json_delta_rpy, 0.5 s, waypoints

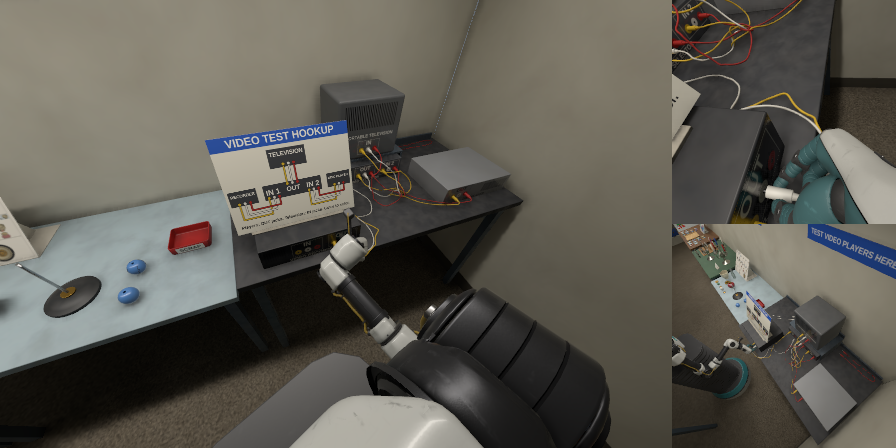R 432 -394 42, 72 3 -69, -29 -89 -34, 0, tips 12 38 123, 18 58 125, 7 45 63, -10 43 56, -22 42 51. Base. Head -38 45. Camera 63 -54 669, 54 -43 -72, -62 -79 1

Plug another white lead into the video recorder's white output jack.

{"arm": {"position": {"x": 5.6, "y": -0.8, "z": 2.0}, "rotation": {"roll": 0.3, "pitch": 1.5, "yaw": -4.7}, "thumb": {"thumb_x": 5.3, "thumb_y": 15.0, "thumb_z": -5.5}, "index": {"index_x": 1.5, "index_y": -17.3, "index_z": -7.1}, "middle": {"middle_x": 0.0, "middle_y": 0.0, "middle_z": -0.1}, "ring": {"ring_x": -0.3, "ring_y": -0.6, "ring_z": 0.3}, "little": {"little_x": 0.4, "little_y": 0.0, "little_z": -0.1}}, "base": {"forward": -0.1, "left": -0.2, "turn_left": 0.0}}
